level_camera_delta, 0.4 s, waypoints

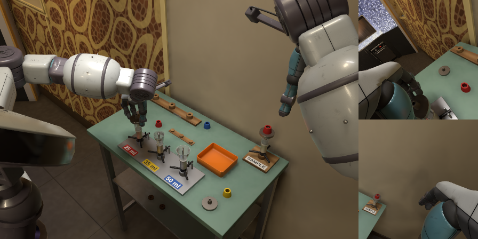R 260 389 550, 0 100 0, 75 0 66, 119, tips 21 -13 152, 30 130 154, 6 130 155. L -187 781 967, 0 100 0, 65 0 -76, 49, tips 21 -22 154, 34 -92 155, 9 -91 155. Base. Camera 934, -1 63 77, 100 2 0

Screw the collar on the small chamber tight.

R500500500t500500500 L501500500500542500483t501481497i499511498m500510497 B500500500
